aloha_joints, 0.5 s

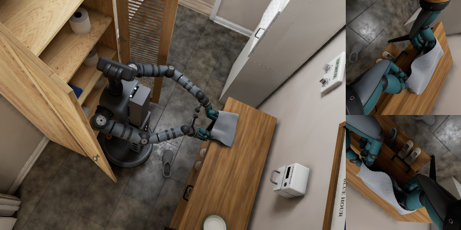R joints -65 40 -115 61 -58 -38 154, -584 -246 835, -100 4 -4, 4 15 -99, 4, tips 16 41 122, 21 62 125, 4 59 125, -12 56 122, -27 58 109. L joints -67 -6 -123 44 -38 -46 123, -565 -103 839, -98 -10 -18, -21 51 84, 2, tips 15 -35 126, 22 -53 126, 4 -52 127, -13 -48 123, -28 -49 109. Torso joints 602. Camera -346 549 2402, 4 -39 -92, -91 -39 13
[-1.165, -0.104, -2.142, 0.761, -0.660, -0.798, 2.141, 0.02, 0.015, -0.035, 0.126, 0.022, -0.053, 0.126, 0.004, -0.052, 0.127, -0.013, -0.048, 0.123, -0.028, -0.049, 0.109, -1.138, 0.690, -2.015, 1.073, -1.005, -0.663, 2.694, 0.04, 0.016, 0.041, 0.122, 0.021, 0.062, 0.125, 0.004, 0.059, 0.125, -0.012, 0.056, 0.122, -0.027, 0.058, 0.109, 0.602]

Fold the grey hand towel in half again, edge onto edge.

[-1.158, -0.121, -2.170, 0.747, -0.640, -0.802, 2.156, 0.00, 0.017, -0.056, 0.119, 0.020, -0.040, 0.121, 0.004, -0.046, 0.123, -0.013, -0.047, 0.122, -0.028, -0.050, 0.109, -1.133, 0.689, -2.013, 1.084, -0.993, -0.658, 2.676, 0.00, 0.016, 0.048, 0.120, 0.020, 0.056, 0.123, 0.004, 0.056, 0.123, -0.012, 0.056, 0.122, -0.027, 0.059, 0.109, 0.602]
